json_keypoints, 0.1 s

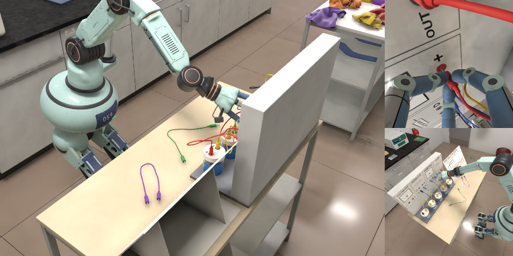R 719 -44 220, 86 28 -42, -49 64 -59, 9, tips 0 -10 143, 12 6 144, -12 7 144. Base. Camera 1028 -1092 984, -37 70 -61, 88 48 2
{"arm": {"points": [615.5, -77.3, 270.0, 726.4, -53.4, 228.3, 712.2, -34.8, 211.3], "thumb": [0.0, -9.6, 143.4], "index": [12.0, 6.1, 144.4], "middle": [-12.5, 7.0, 144.3]}, "base": [0.0, 0.0, 0.000]}

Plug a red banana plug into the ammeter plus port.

{"arm": {"points": [619.0, -78.0, 269.9, 727.7, -51.3, 225.7, 717.9, -38.4, 213.9], "thumb": [0.0, -9.2, 142.8], "index": [4.0, 5.1, 140.4], "middle": [-5.5, 6.4, 141.3]}, "base": [0.2, 0.0, 0.000]}
